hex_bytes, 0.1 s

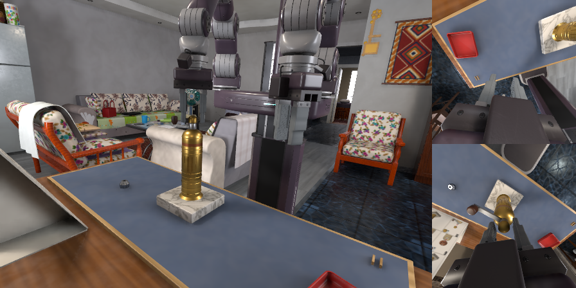R -57 79 583, 0 100 0, 100 0 5, 38. L 151 90 445, 0 100 0, -37 0 93, 35. Base. Camera 344, 1 25 97, 100 -5 0

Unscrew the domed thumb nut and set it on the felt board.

800800800800800800992800800800800800800A04800800800
